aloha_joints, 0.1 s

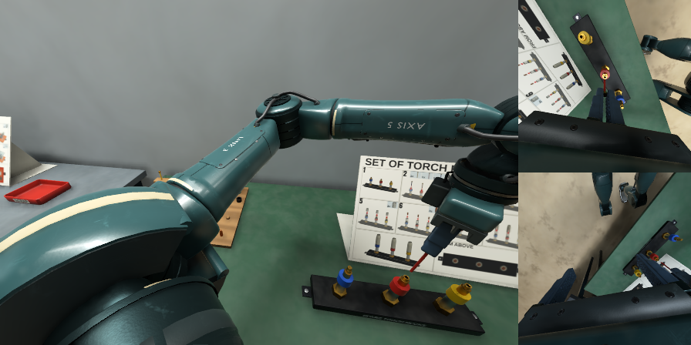R joints 114 48 -67 118 -53 115 -97, 300 -185 341, 0 0 -100, 0 100 0, 110. L joints 104 18 -87 92 -77 97 -15, 438 24 221, 1 0 -100, -100 1 -1, 7. Torso joints 378. Base. Head 50 32. Camera 87 69 488, 55 65 -53, 77 -64 0
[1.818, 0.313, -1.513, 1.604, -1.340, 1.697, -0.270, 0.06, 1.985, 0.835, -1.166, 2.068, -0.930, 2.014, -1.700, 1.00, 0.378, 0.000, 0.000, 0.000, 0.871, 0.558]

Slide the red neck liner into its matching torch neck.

[1.800, 0.320, -1.524, 1.623, -1.356, 1.679, -0.263, 0.00, 1.985, 0.835, -1.166, 2.068, -0.931, 2.014, -1.700, 1.00, 0.378, 0.000, 0.000, 0.000, 0.870, 0.558]
